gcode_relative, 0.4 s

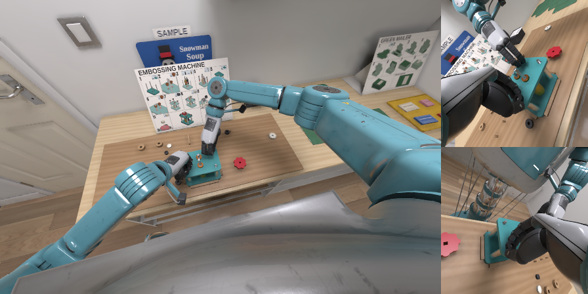R 413 -59 133, -3 2 -100, -77 64 4, 17, tips 15 31 124, 24 63 124, 6 62 125. L 343 55 133, 5 -1 -100, -87 49 -5, 17, tips 16 -31 124, 24 -63 125, 6 -63 124. Base. Camera 112 -17 624, 52 -13 -85, -24 -97 0

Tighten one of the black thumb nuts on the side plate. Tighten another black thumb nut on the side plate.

T1 G91 G1 X0.5 Y-0.7 Z-1.3 A-0.1 B-0.7 C-44.8 S1.9
T1 M100 (thumb) -0.3 -6.8 3.0
T1 M100 (index) 0.9 3.0 1.2
T1 M100 (middle) 0.5 2.3 1.6
T2 G91 G1 X-0.2 Y0.6 Z0.3 A-0.2 B0.2 C-44.8 S1.9
T2 M100 (thumb) -0.5 4.9 3.4
T2 M100 (index) 0.7 -2.8 1.3
T2 M100 (middle) -0.1 -2.1 0.6
